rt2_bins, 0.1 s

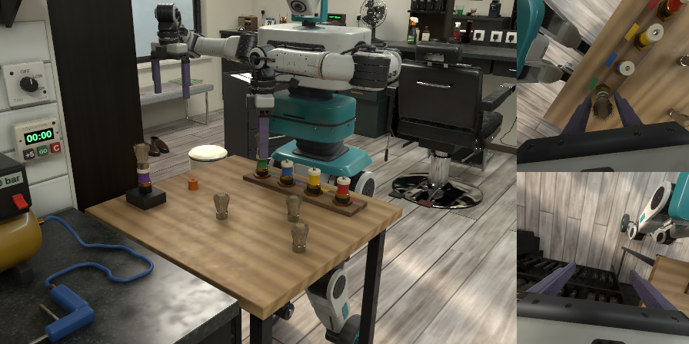R 256 -422 180, 0 0 -100, 0 100 0, 128. L 346 34 93, 0 0 -100, 75 66 0, 54. Base. Camera 1379 803 542, -74 -56 -37, -61 80 0

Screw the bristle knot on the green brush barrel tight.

0 128 128 128 128 128 128 0 127 127 128 128 128 169 147 128 128 128
